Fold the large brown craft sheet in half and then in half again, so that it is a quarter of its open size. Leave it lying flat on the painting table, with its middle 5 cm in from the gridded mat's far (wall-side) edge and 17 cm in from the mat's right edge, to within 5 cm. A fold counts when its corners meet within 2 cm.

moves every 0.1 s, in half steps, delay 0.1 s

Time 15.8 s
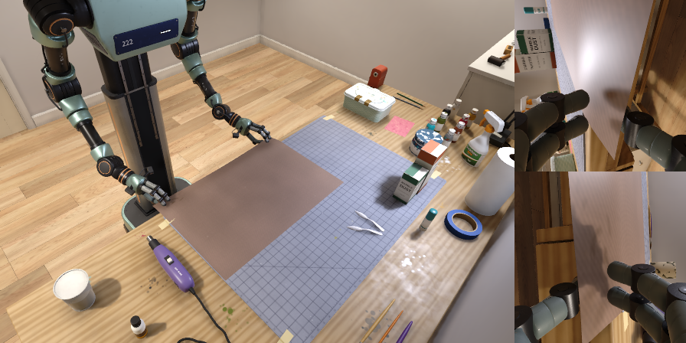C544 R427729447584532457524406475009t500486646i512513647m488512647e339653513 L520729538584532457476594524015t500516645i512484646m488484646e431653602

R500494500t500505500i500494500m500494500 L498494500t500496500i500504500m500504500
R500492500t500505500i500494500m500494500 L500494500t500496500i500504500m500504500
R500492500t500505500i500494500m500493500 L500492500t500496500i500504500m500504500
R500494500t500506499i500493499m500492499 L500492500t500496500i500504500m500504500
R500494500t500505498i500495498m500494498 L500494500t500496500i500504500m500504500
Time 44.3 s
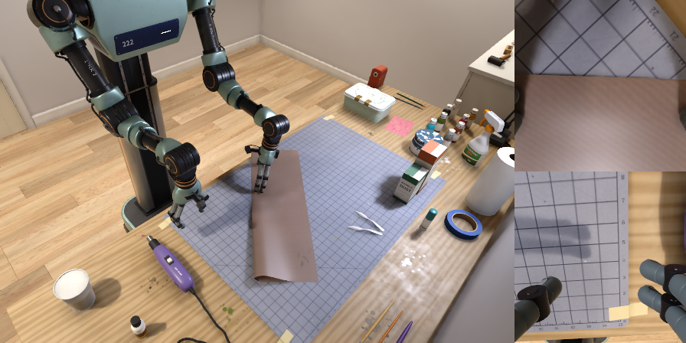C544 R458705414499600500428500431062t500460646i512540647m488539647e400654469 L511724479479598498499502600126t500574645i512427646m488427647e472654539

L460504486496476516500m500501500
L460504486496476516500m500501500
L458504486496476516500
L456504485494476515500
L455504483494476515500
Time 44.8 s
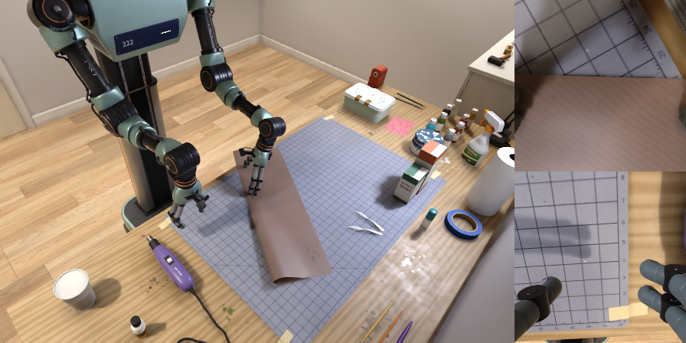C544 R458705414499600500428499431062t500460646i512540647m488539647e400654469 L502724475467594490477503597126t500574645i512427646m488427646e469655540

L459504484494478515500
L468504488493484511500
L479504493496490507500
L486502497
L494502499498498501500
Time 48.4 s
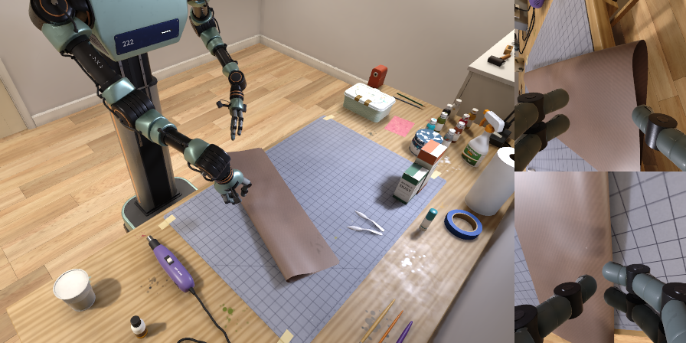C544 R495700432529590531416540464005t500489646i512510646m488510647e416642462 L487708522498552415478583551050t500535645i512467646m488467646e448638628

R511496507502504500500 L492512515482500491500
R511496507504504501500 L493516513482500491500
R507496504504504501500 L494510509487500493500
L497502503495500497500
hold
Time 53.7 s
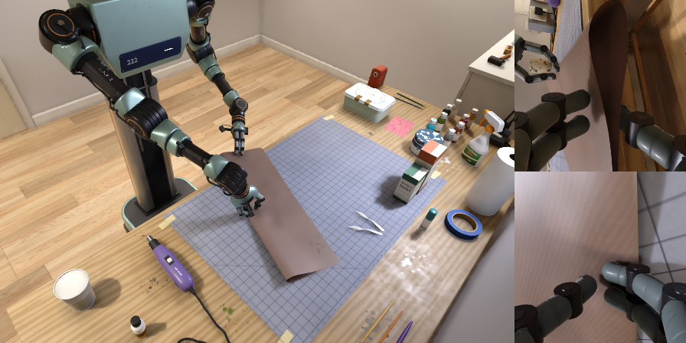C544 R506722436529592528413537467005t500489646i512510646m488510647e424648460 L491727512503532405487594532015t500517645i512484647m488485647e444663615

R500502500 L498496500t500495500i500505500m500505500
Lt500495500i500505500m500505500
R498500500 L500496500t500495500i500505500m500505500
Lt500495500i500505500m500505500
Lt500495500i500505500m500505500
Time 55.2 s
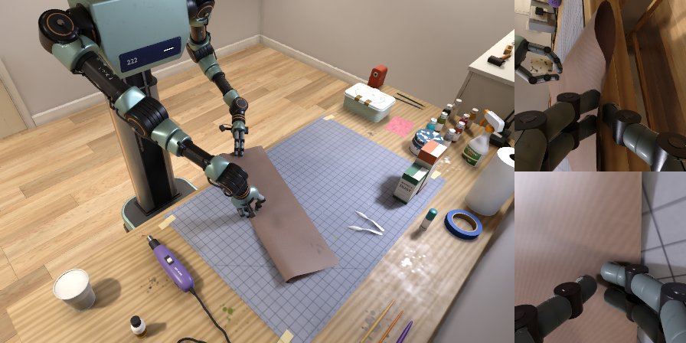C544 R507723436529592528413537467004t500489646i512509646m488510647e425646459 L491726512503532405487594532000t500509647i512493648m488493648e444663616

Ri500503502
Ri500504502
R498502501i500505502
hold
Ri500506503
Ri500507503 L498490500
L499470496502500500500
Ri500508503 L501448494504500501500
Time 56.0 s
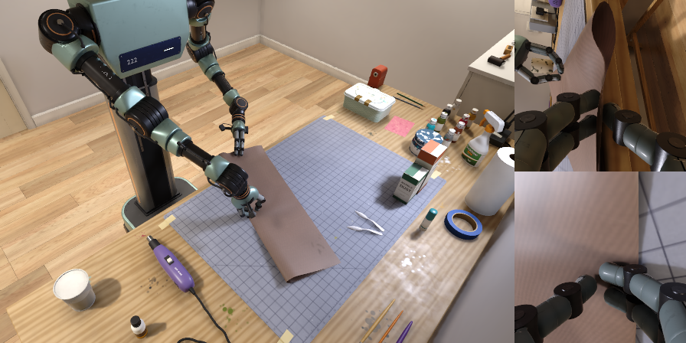C544 R507723436529592528413537467003t500488646i512507646m488510647e425646459 L491725512503532405487594532000t500509647i512493648m488493648e444663616

L502430490504500501500
L503420486503500503500
Ri500509504 L507412481505500503500
R496502501500500500500 L508414477509500504500
Ri500510504 L509422473513500505500
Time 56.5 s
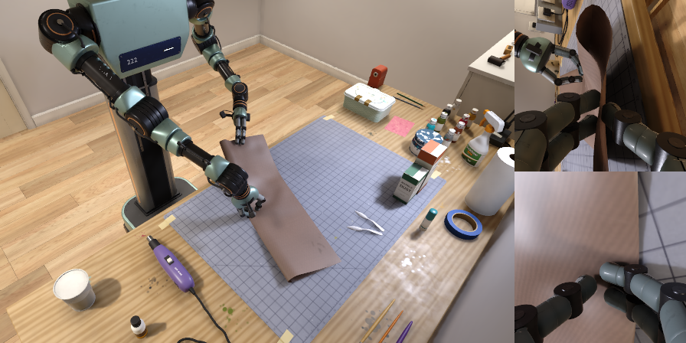C544 R507723436529592528413537467004t500488646i512508646m488510647e425646459 L493705509502537407485592536000t500508647i512493648m488493648e449657624

R496504501 L509430473517500508500
L510432469520500509500
Ri500510503 L513428462524500510500
L519428455528498513500
Ri500511503 L522428452528498513500
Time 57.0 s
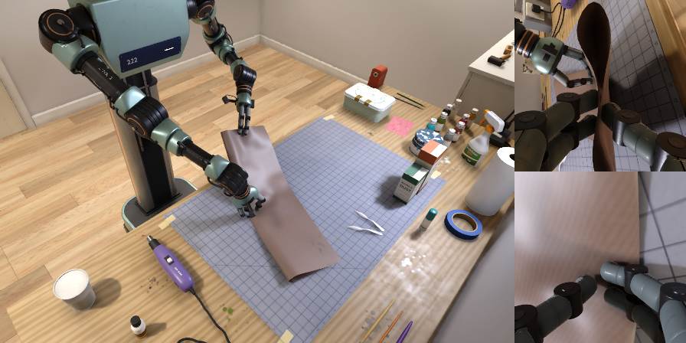C544 R507723436529592527413538467004t500488646i512509646m488510647e425646459 L496687500498553415479582553000t500508647i512493648m488493648e464656624

L521434449528498511500
L522436446528500511500
L520440443528500511500
L523446440526500511500
Ri500511504 L525444432524500510500
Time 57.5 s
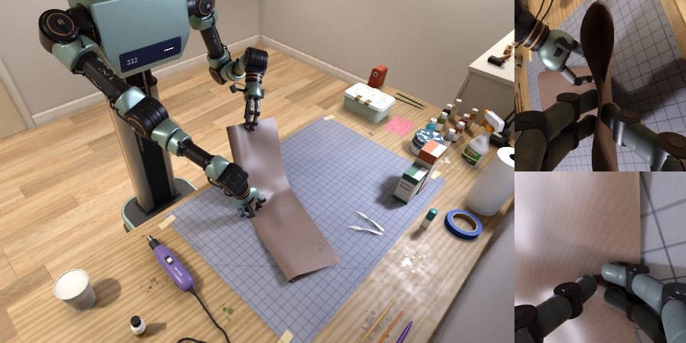C544 R507723436529592528414538467004t500488646i512509646m488510647e425646459 L502671487492572431470565570000t500508647i512493648m488493648e472673588

L526448426518502509500
L527454424513502505500
L528462427508500502500
L527468432
Ri500512505 L517480455
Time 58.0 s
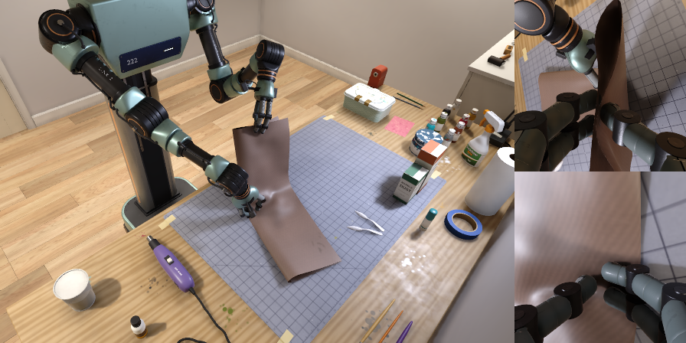C544 R507723436529592528414538467004t500488646i512509646m488510647e425646459 L510660468487579440467553578000t500508647i512493648m488493648e477670545

L507490481
hold
hold
L500500500500500500500
hold
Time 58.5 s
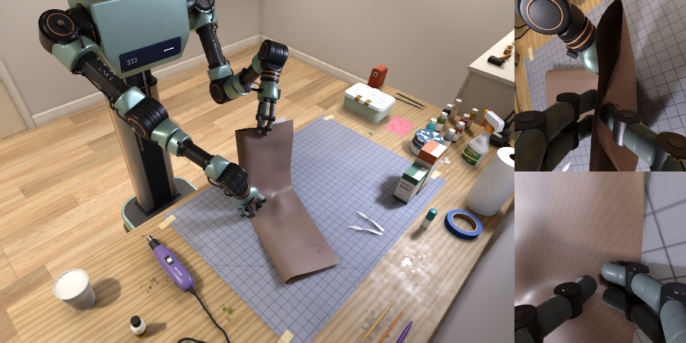C544 R507723436529592528414538467004t500488646i512510647m488509646e425646459 L511658463488579440467553578000t500508647i512493648m488493648e477667538

hold
Ri500512504m500502501
L498498501
hold
hold
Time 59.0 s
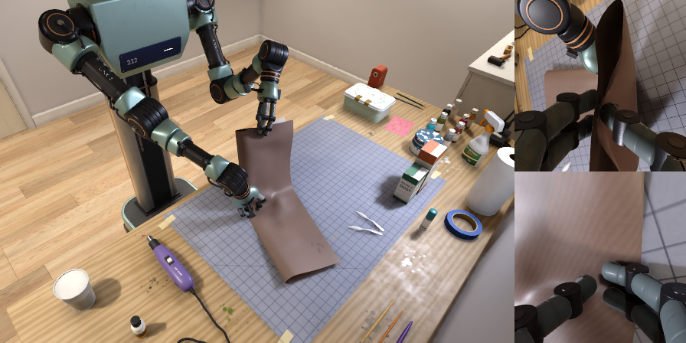C544 R507723436529592528414538467004t500488646i512510647m488509646e425646459 L511658463488579440467553578000t500508647i512493648m488493648e478667538

hold
hold
Ri500513504m500502501
hold
hold
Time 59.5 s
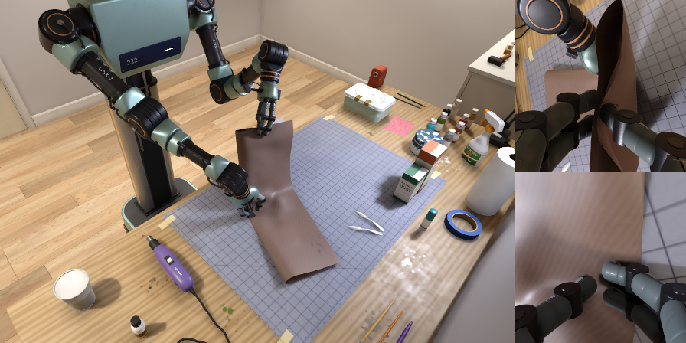C544 R507723436529592528414538467004t500488646i512510647m488510647e425646459 L511658463488579440467553578000t500508647i512493648m488493648e478667538

hold
Ri500513503m500502501
hold
R493506502
R490498500
R484486498m500502500 L498498500498500500500
R468470486 L498498501497500497500
R455458474i500506502 L497498503
R452454459i500494499m500499500 L495498513500502500500
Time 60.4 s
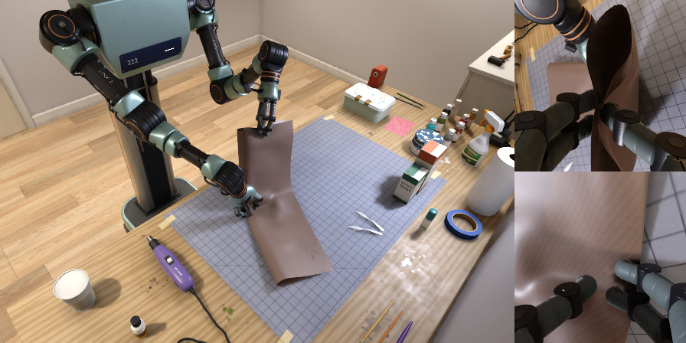C544 R503719434529592528413537467011t500488646i512521650m488512647e422651462 L512658463488579439468555577000t500508647i512493648m488493648e477667539

R460458453i500490498 L492498525
R478470449i500489497 L489502543500504500500
R494482451 L486502558500506500500
R505488454 L484502572502506500500
R512492460 L483502578504508501500
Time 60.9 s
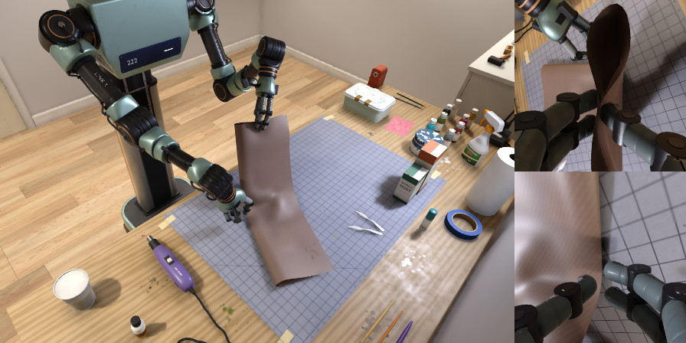C544 R497712421529592528413537467005t500488646i512511647m488511647e418652456 L509659473486579440470555578000t500508647i512493648m488493648e480670548

R509494471 L482502582502508500500
L480502580500508500500
R498496501 L481502578500508502500
L482502572500508502500
L484502564500506500500
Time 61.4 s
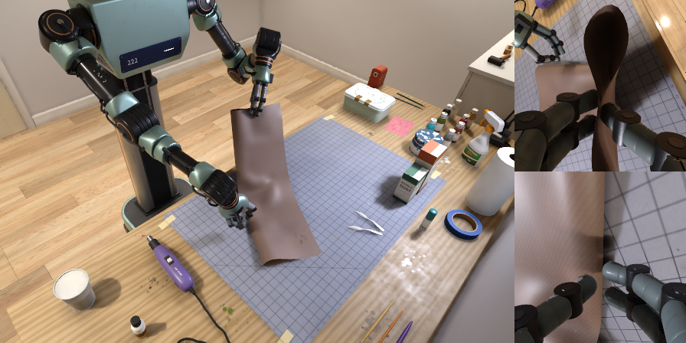C544 R499711417529592528413537467005t500488646i512510647m488511647e420645449 L505660494482579442475554581000t500508647i512493648m488493648e492667580

L487500554500506500500
L488500540
L491500529500504502500
L494498515
hold
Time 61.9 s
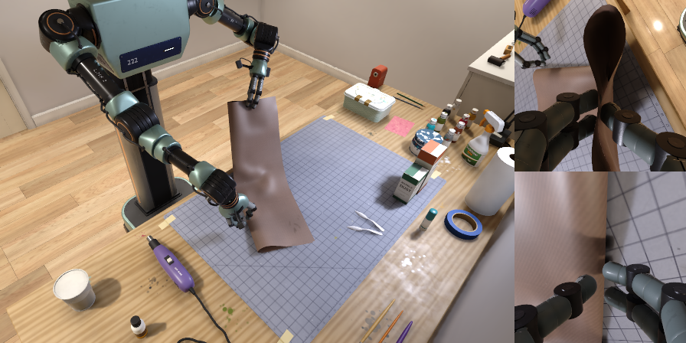C544 R499711417529592528413537467005t500488646i512510647m488511647e420645449 L502660505480579443478553582000t500508647i512493648m488493648e504643611

L498498501
hold
hold
hold
hold
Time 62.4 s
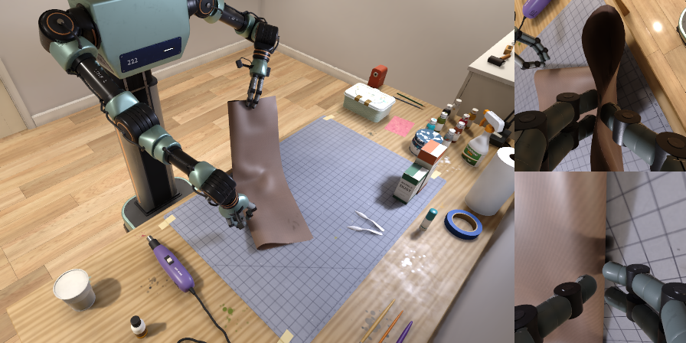C544 R499711417529592528413537467005t500488646i512510647m488511647e420645449 L502660505479579443478553582000t500508647i512493648m488493648e505639614

L497498503
hold
hold
hold
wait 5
R505500503498506491500
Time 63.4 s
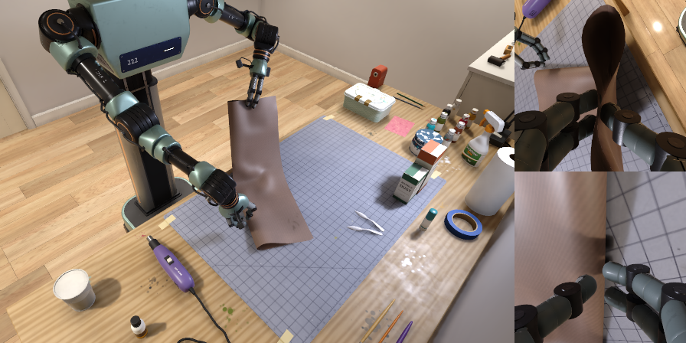C544 R499711417529592528413537467005t500488646i512510647m488511647e420645450 L502660505479579443478553582000t500508647i512493648m488493648e506638614

R514502503494514482500
R517504506493516480500
R517502504493516480500
R520504503493516480500
R520510503493514480500
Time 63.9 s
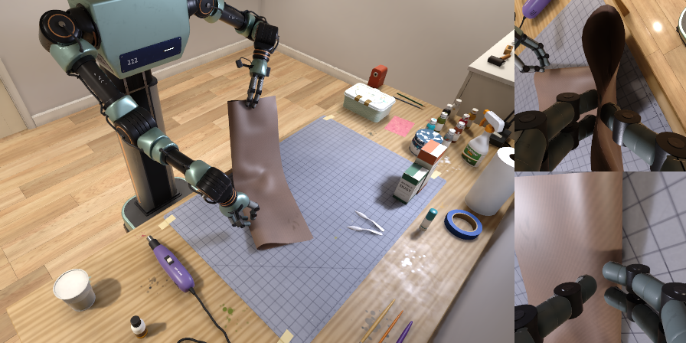C544 R503712417543588520416547474005t500488646i512510647m488511647e416653456 L502660506479579443478553582000t500508647i512493648m488493648e506638614

R516524504495510486500
R511540505
R511548505
R512544503
R506528501
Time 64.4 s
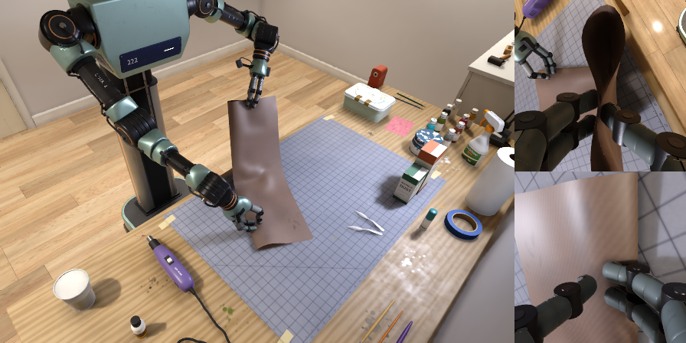C544 R508720418552584514419554478005t500488646i512510647m488511647e416655458 L502660506479579443478553582000t500508647i512493648m488493648e506638614

hold
hold
Rm500501500
hold
hold
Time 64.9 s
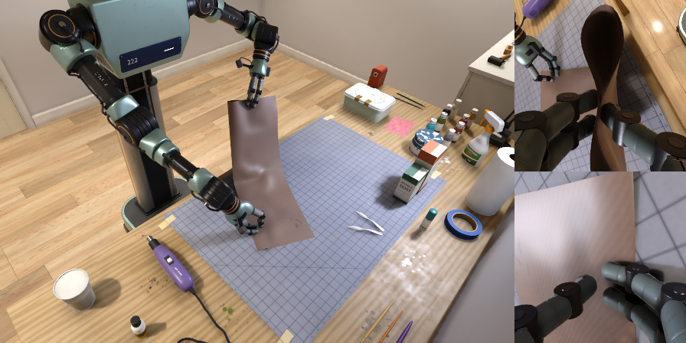C544 R509723418552584513419554478004t500488646i512509647m488509646e417653456 L502660506479579443478553582000t500508647i512493648m488493648e506638614

Ri500501500
hold
R496500499m500502501
Ri500502501
Ri500502501
Rm500503501
R498500501i500503501
R498504501
R498506501m500504501
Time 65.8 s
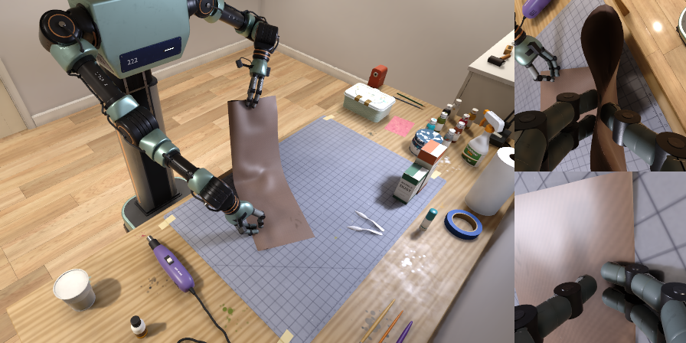C544 R509724418552584513419554478003t500488646i512509646m488509646e417653456 L502660506479579443478553582000t500508647i512493648m488493648e506638614

hold
R498506500i500504502m500505502
Ri500505502
Rm500506503
hold
Ri500506503m500507503
Ri500507503m500507503
L499498489500498498500
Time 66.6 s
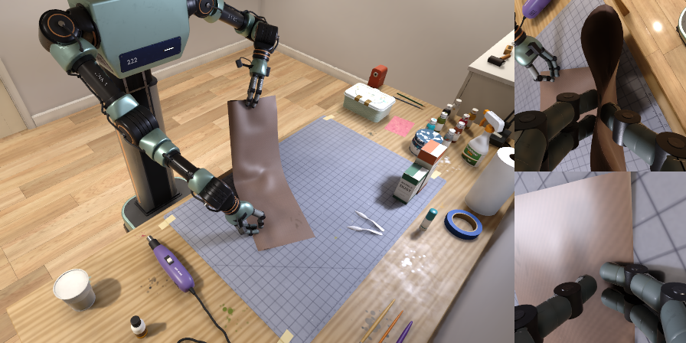C544 R509724418553584513419554478003t500489646i512508646m488508646e418652456 L502660506479579443478553582000t500508647i512493648m488493648e506638614

Rm500508503 L498496473500496498500
Ri500507503 L497496462500494500500
L496496458502492500500
L501492453500492500500
Ri500508503m500508504 L511484437495496497500
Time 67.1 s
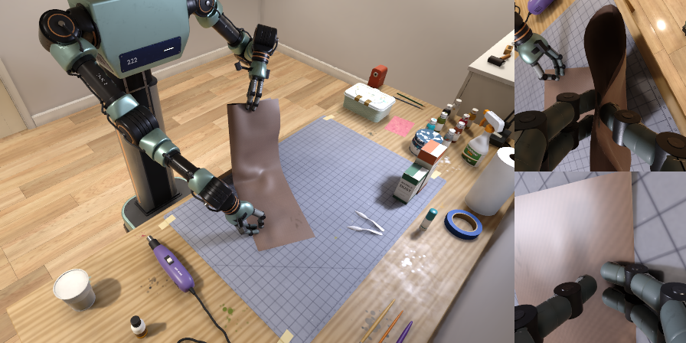C544 R510723418553584513419554478003t500489646i512509646m488509646e418652456 L502660499482579442475553581000t500508647i512493648m488493648e497659596

L522482421491500496500
Rm500509503 L526484412491500496500
Ri500508502 L526488410
L526494412
L528502412500498498500
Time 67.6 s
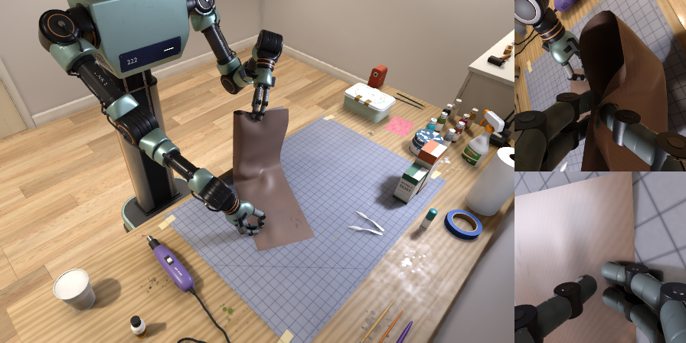C544 R510723418553584513419554478004t500489646i512509647m488509647e418652456 L507656479484576437475559577000t500508647i512493648m488493648e486670560

L528508412505496497500
Rm500509503 L528514412514494495500
L527520414524492496500
L524522419530492497500
L519520439530494497500
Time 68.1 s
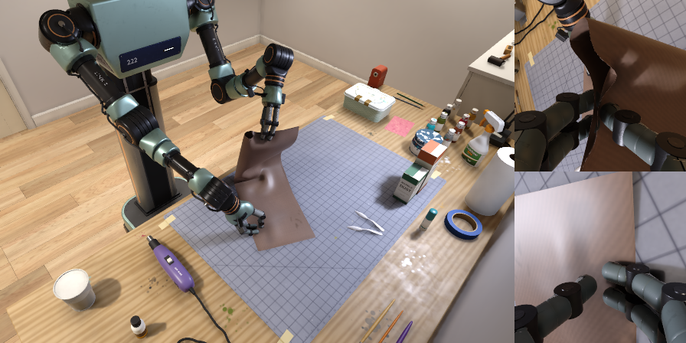C544 R510723418553584513419554478004t500489646i512510646m488509646e418652456 L515659456487582444473551582000t500508647i512493648m488493648e479662531

Ri500508503m500510503 L516520452529496499500
L514520458529496501500
L514518460527496500500
L514520460525498498500
L512524462523498498500
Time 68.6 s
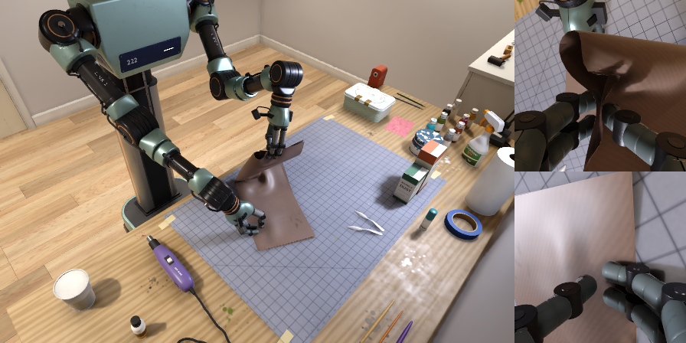C544 R510723418553584513419554478004t500489646i512510647m488510646e418652456 L519665443488594468470528591000t500508647i512493648m488493648e481648515

Ri500508503 L512526462526498496500
L512530460522498495500
L514544452511498490500
L515558446501498486500
Ri500509503 L514558452493498486500
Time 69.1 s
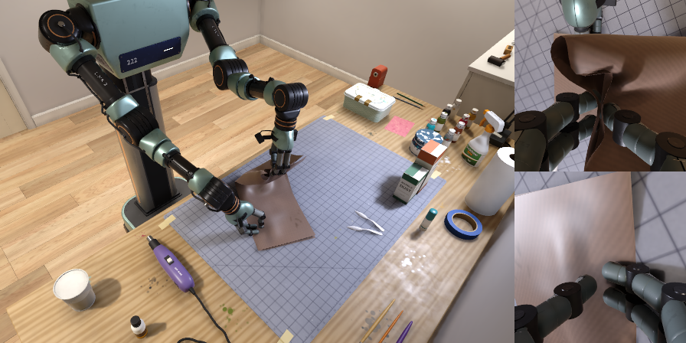C544 R510723418553584513419554478004t500489646i512510647m488510646e418652456 L522674432492599486470511595000t500508647i512492648m488493648e485633505

L512554460487498486500
Rm500510504 L510552469484498490500
L508544477483500492500
L505524489
Rm500511503
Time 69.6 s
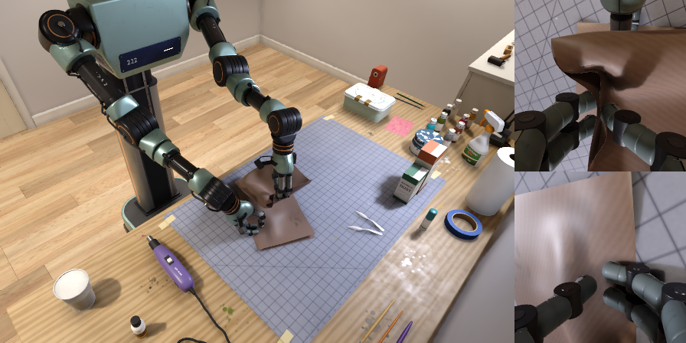C544 R510723418553584513419554478004t500489646i512510647m488510647e417652456 L526688422502597477470522593000t500508647i512492648m488493648e485630504

hold
hold
hold
hold
L500500500
L500502500
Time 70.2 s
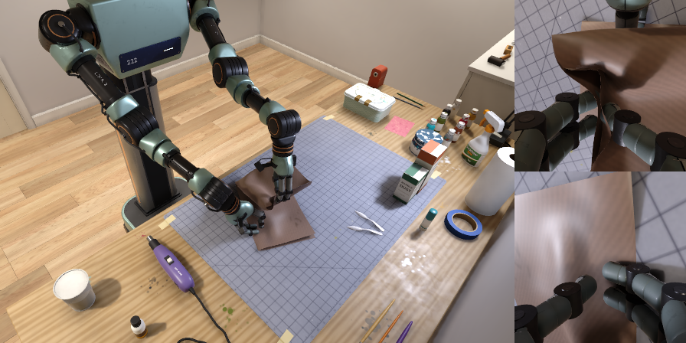C544 R510723418553584513419554478004t500489646i512510647m488510647e418652456 L526688421502597475470524592000t500508647i512492648m488493648e484631504

hold
hold
hold
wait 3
R489500501
R480492497i500508502
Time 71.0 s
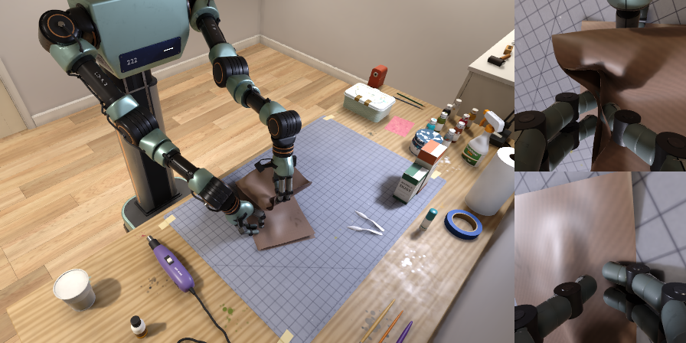C544 R510723418553584513419554478005t500489646i512510647m488510647e418652456 L526689421502597475470524592000t500508647i512492648m488493648e485631504

R459482490
R438472483m500506502 L496500501498500500500
R425466479i500497499m500501500 L490522491494500499500
R427464480i500494498m500493498 L486546482489500495500
R438466483i500493498m500491497 L490556483485500494500
